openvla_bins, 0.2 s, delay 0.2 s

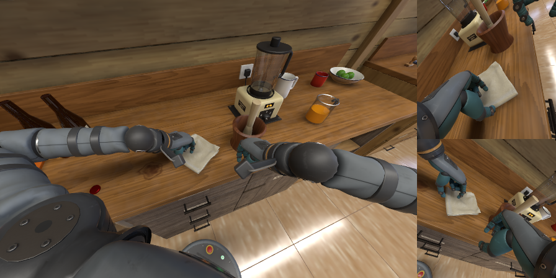R 103 79 428, -11 62 77, -22 -77 59, 13, tips 15 27 124, 15 66 126, 7 43 74, -10 40 66, -21 39 60. L -83 63 523, 2 63 78, -60 63 -50, 25, tips 15 -19 125, 15 -75 126, 6 -43 74, -10 -41 66, -22 -39 59. Camera 489, 0 -65 -76

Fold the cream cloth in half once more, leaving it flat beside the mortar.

128 128 128 128 128 128 35 128 128 128 128 128 128 128 128 128 128 128 128 128 128 128 128 134 135 128 128 128 66 128 128 128 128 128 128 128 128 128 128 128 128 128 128 128
